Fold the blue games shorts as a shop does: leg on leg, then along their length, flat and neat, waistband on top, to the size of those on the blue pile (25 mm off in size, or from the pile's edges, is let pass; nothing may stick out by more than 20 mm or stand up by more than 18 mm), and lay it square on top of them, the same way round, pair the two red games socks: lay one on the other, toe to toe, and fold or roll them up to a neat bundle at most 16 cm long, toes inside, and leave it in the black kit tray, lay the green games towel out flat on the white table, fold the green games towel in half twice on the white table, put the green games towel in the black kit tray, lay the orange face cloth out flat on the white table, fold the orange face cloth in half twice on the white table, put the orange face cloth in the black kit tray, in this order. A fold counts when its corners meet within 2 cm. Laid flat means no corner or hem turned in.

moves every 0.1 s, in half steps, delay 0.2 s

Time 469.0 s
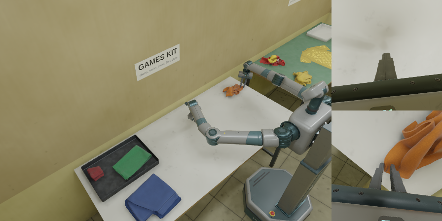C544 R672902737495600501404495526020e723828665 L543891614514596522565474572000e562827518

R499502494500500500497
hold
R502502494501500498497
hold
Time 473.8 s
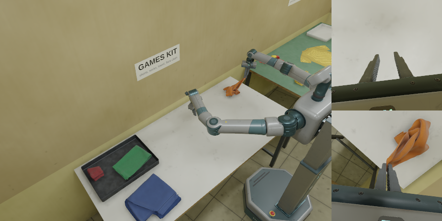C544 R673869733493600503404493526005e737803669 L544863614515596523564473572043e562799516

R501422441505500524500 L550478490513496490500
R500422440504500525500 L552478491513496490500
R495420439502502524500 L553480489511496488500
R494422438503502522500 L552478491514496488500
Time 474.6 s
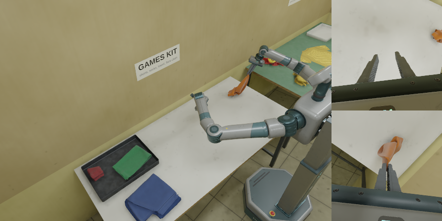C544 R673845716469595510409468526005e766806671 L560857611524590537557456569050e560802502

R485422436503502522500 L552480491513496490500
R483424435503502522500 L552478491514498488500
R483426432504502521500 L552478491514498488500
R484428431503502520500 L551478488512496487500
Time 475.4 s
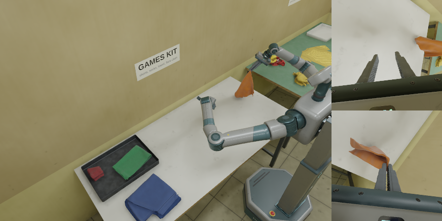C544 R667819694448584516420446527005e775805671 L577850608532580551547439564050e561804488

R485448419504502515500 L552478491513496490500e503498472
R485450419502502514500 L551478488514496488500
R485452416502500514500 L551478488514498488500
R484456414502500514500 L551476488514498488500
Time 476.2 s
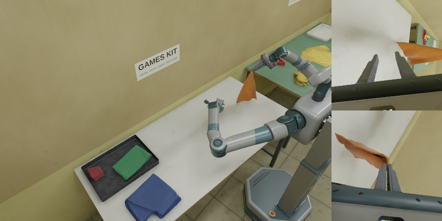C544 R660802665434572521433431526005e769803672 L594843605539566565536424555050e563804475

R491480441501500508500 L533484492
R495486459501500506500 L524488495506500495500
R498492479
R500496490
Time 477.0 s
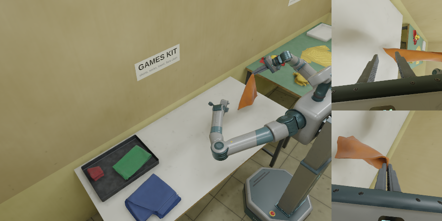C544 R657797651430567523438426526005e763801672 L602840603542559570530419550050e563804472

hold
R503498502 L504498501
hold
hold
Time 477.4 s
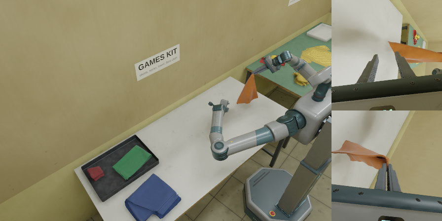C544 R657797651430567523438426526005e763801672 L602840603542559570530419550050e563804472

hold
hold
hold
hold
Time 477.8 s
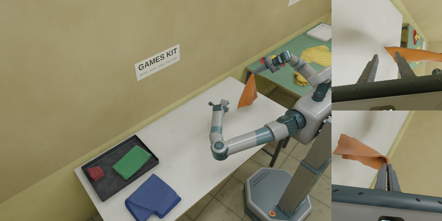C544 R657797652430567523438426526005e763801672 L602840603542559569530419550050e563804472

hold
hold
hold
hold
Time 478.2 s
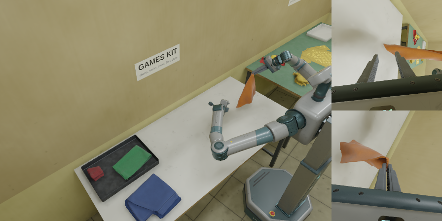C544 R657797652430567523438426526005e763801672 L602840603542559569530419550050e563804472

hold
hold
hold
hold
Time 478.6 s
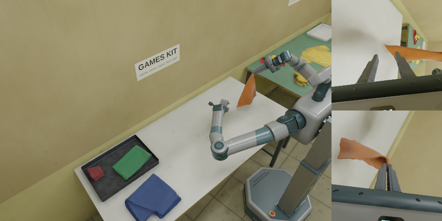C544 R657797652430567523438426526005e763801672 L602840603542559569530419550050e563804472

hold
hold
hold
hold
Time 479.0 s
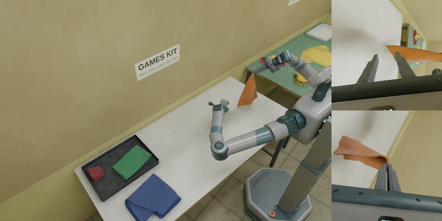C544 R657797652430567523438426526005e763801672 L602840603542559569530419550050e563804472

hold
hold
hold
hold
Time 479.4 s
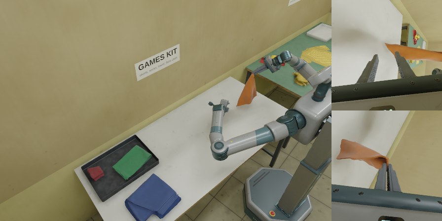C544 R657797652430567523438426526005e763801672 L602840603542559569530419550050e563804472

hold
hold
hold
hold
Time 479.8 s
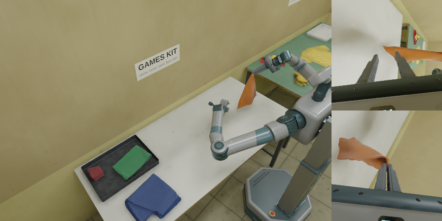C544 R657797652430567523438426526005e763801672 L602840603542559569530419550050e563804472

hold
hold
hold
hold
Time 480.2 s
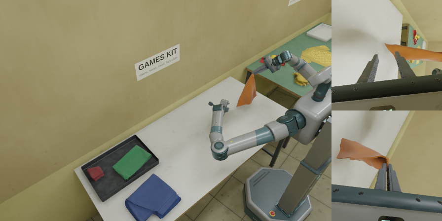C544 R657797652430567523438426526005e763801672 L602840603542559569530419550050e563804472

hold
hold
hold
hold
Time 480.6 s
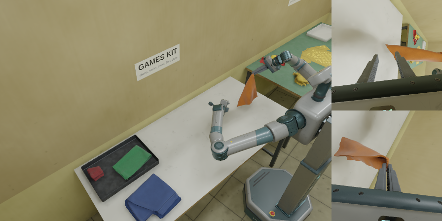C544 R657797652430567523438426526005e763801672 L602840603542559569530419550050e563804472

hold
hold
hold
hold
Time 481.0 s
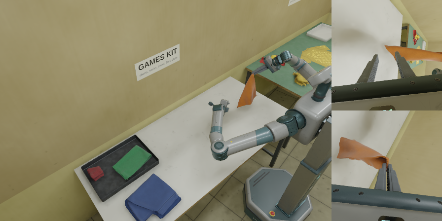C544 R657797652430567523438426526005e763801672 L602840603542559569530419550050e563804472

hold
hold
hold
hold
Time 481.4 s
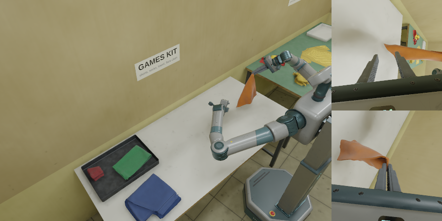C544 R657797652430567523438426526005e763801672 L602840603542559569530419550050e563804472

hold
hold
hold
hold
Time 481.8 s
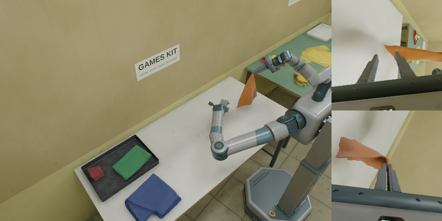C544 R657797652430567523438426526005e763801672 L602840603542559569530419550050e563804472

hold
hold
hold
hold
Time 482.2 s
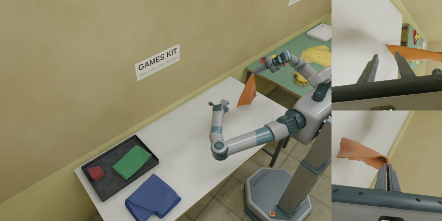C544 R657797652430567523438426526005e763801672 L602840603542559569530419550050e563804472

hold
hold
hold
hold
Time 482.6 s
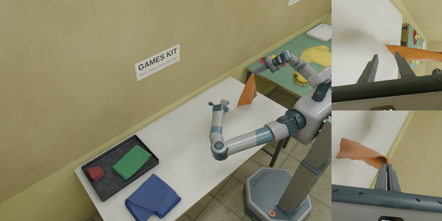C544 R657797652430567523438426526005e763801672 L602840603542559569530419550050e563804472

hold
hold
hold
hold
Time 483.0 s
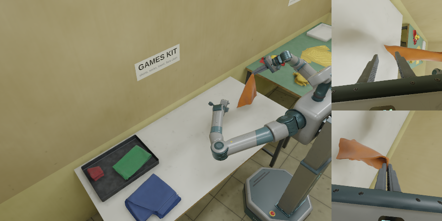C544 R657797652430567523438426526005e763801672 L602840603542559569530419550050e563804472

hold
hold
hold
hold
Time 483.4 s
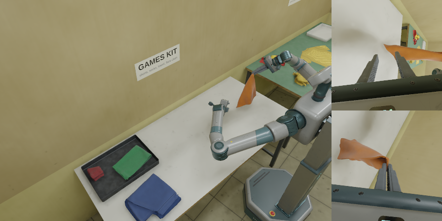C544 R657797652430567523438426526005e763801672 L602840603542559569530419550050e563804472

hold
hold
hold
hold
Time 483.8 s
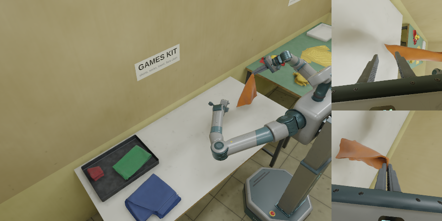C544 R657797652430567523438426526005e763801672 L602840603542559569530419550050e563804472

hold
hold
hold
hold
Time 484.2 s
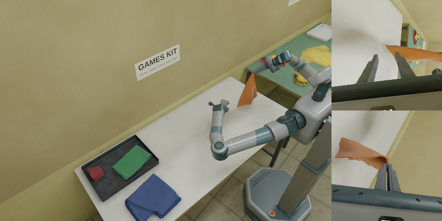C544 R657797652430567523438426526005e763801672 L602840603542559569530419550050e563804472

hold
hold
hold
hold
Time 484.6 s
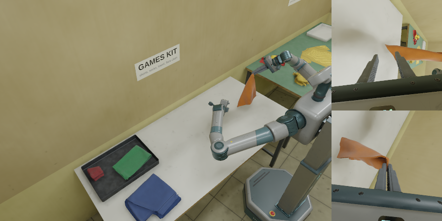C544 R657797652430567523438426526005e763801672 L602840603542559569530419550050e563804472

hold
hold
hold
hold
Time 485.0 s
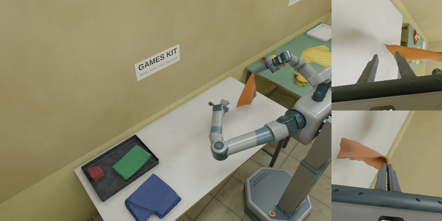C544 R657797652430567523438426526005e763801672 L602840603542559569530419550050e563804472

hold
hold
hold
hold
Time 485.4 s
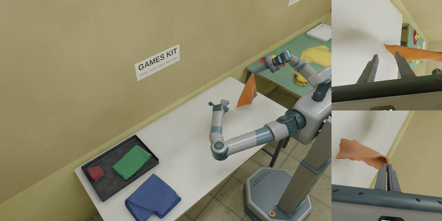C544 R657797652430567523438426526005e763801672 L602840603542559569530419550050e563804472

hold
hold
hold
hold
hold
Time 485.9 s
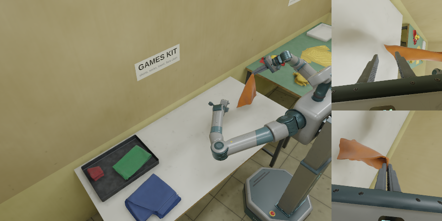C544 R657797652430567523438426526005e763801672 L602840603542559569530419550050e563804472

hold
hold
hold
hold
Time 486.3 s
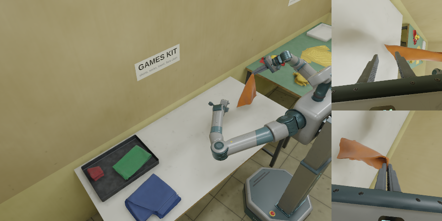C544 R657797652430567523438426526005e763801672 L602840603542559569530419550050e563804472

hold
hold
hold
hold
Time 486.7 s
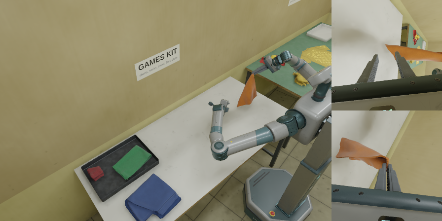C544 R657797652430567523438426526005e763801672 L602840603542559569530419550050e563804472

hold
hold
hold
hold
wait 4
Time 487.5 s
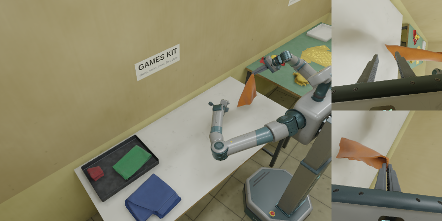C544 R657797652430567523438426526005e763801672 L602840603542559569530419550050e563804472

hold
hold
hold
hold
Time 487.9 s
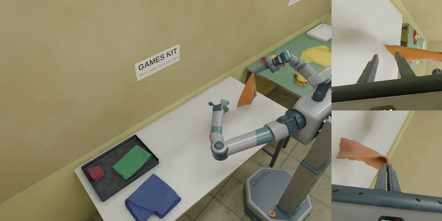C544 R657797652430567523438426526005e763801672 L602840603542559569530419550050e563804472

R502498501499504502500 L503498500500500503500
R500500503499508502500 L506500499501500506500
R496502505497516500500 L509502502504502511500
R494502508494524498500 L512506504508504516500
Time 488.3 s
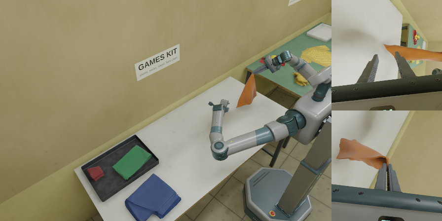C544 R657797652430567523438426526005e763801672 L602840603541559570531419550050e563804472

R490502513492532497500 L514508505512506521500
R489504514491536496500e452472501 L516510505514506525500
R488506516491540496500e458458503 L518510506514506528500
R488506516490540497500e463448503 L518510506514506528500
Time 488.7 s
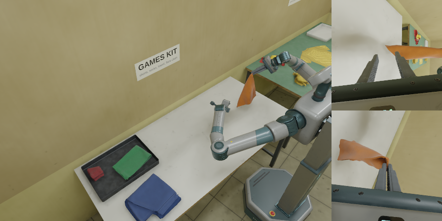C544 R656798653433569529441427536005e758800673 L603841604538559571538420546050e563805472

R490506517490542497500e466440502 L520508507514508528500
R491506516490540497500e469444502 L520508507514508528500
R491506516491540496500e466438499 L518508509514506528500
R491506516491540496500e462444497 L518510506514506528500
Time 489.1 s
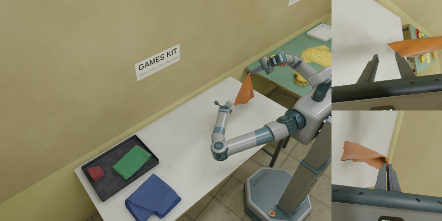C544 R653799656443572540450431553005e752792673 L606843605531559575552424538050e564806472

R491506516491542496500e458442493 L518510506514506528500
R492506514490542497500e459446492 L520510507514508528500
R492506514490542497500e464440491 L520510507513508530500
R492506514490540497500e466442489 L520508507513506530500
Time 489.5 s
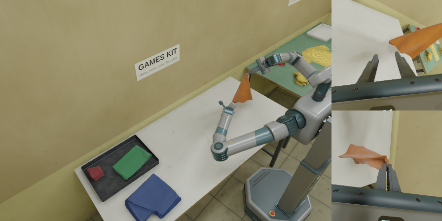C544 R651801659457576548465436569004e743779672 L609845607524557579567432528050e564809473

R492506514490540497500e461446486 L518508506514506528500
R492504511490540497500e458448483 L520508507516506529500
R492506511491540496500e460448483 L520508507516506529500
R492506511491540496500e462448481 L520508507514506528500
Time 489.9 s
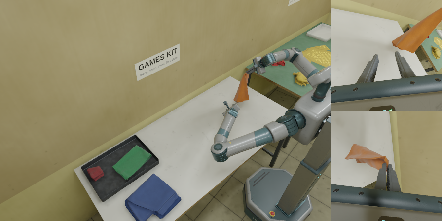C544 R649802662469580552479441578004e739772671 L611847608519554582578441521050e565813475

R493506512490540497500e463450480 L518508506514508528500
R492504511490540497500e461454479 L520508507514508528500
R492504511490542497500e461452476 L520508507514508528500
R492506511490542497500e459454475 L520508507514506528500
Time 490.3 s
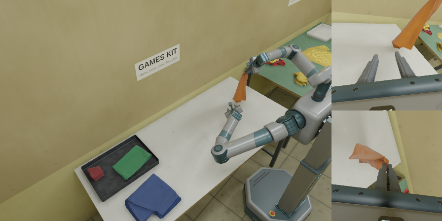C544 R647804664484583553497446584004e732763668 L614849609514550586587453513050e566818476

R490506510490540497500e460456473 L520508507514506528500
R491506508491540498500e459460472 L521508508514506528500
R491506508491540498500e460460470 L521506508514506528500
R493504510490540497500e458464469 L520508507513506530500
